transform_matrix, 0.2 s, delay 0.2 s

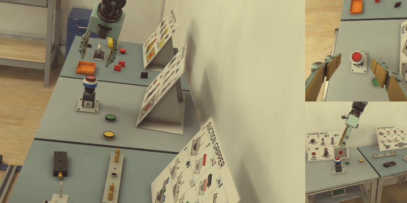R 635 -493 245, 48 15 -87, -4 -98 -19, 90. Camera -1136 -577 856, 91 -9 -40, -3 -99 14
matrix: 0.879 -0.039 0.475 0.635 -0.127 -0.980 0.153 -0.493 0.460 -0.195 -0.867 0.245; gripper: 0.090

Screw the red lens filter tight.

matrix: 0.881 -0.031 0.471 0.636 -0.121 -0.979 0.162 -0.492 0.457 -0.200 -0.867 0.244
